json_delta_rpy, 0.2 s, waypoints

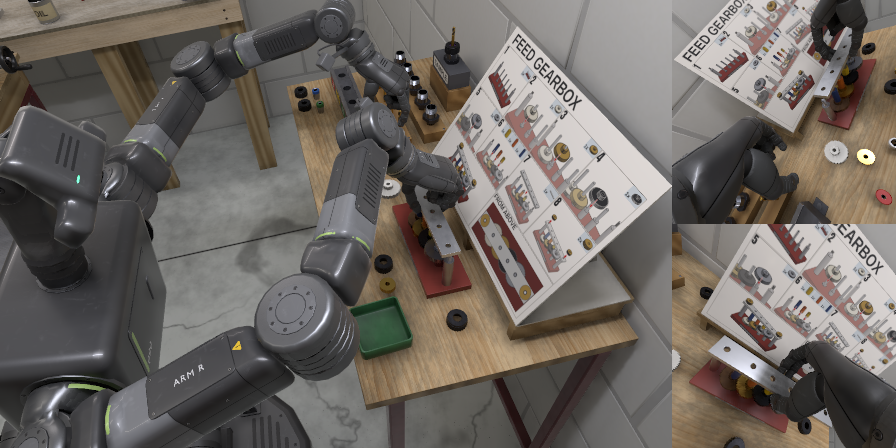R 589 143 133, 0 0 -100, 100 5 0, 26, tips 15 26 124, 23 67 125, 6 67 125, -10 43 56, -22 42 51. L 570 390 143, 0 0 -100, -86 50 0, 23, tips 15 -20 124, 15 -74 125, 6 -44 74, -10 -40 66, -21 -39 59. Base. Camera 404 -448 782, 2 67 -74, 98 -14 -10

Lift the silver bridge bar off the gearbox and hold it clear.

{"right": {"position": {"x": -11.0, "y": -11.5, "z": 8.8}, "rotation": {"roll": -0.1, "pitch": 0.1, "yaw": 0.5}, "grip": 0.12, "thumb": {"thumb_x": 2.3, "thumb_y": 23.8, "thumb_z": -7.6}, "index": {"index_x": -1.5, "index_y": -13.5, "index_z": -3.9}, "middle": {"middle_x": -0.4, "middle_y": -10.6, "middle_z": -4.2}, "ring": {"ring_x": -0.1, "ring_y": 0.3, "ring_z": -0.1}, "little": {"little_x": 0.4, "little_y": 0.0, "little_z": -0.1}}, "left": {"position": {"x": 0.0, "y": 0.1, "z": 0.0}, "thumb": {"thumb_x": 0.1, "thumb_y": -0.1, "thumb_z": 0.0}, "index": {"index_x": -0.1, "index_y": 0.5, "index_z": 0.0}, "middle": {"middle_x": -0.3, "middle_y": -0.4, "middle_z": -0.5}, "ring": {"ring_x": 0.0, "ring_y": -0.1, "ring_z": 0.0}, "little": {"little_x": 0.2, "little_y": 0.1, "little_z": 0.0}}, "base": {"forward": 0.2, "left": 0.2, "turn_left": 0.0}}
